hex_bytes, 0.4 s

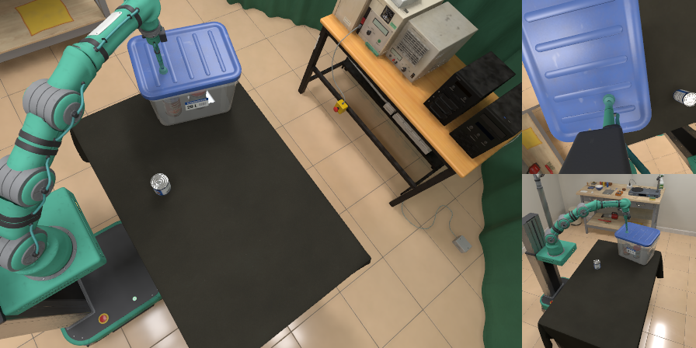R -249 979 811, 3 100 7, 31 6 -95, 0. Camera 1259, 12 92 38, 99 -13 0

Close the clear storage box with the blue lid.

8047F98C78058097FFFFF
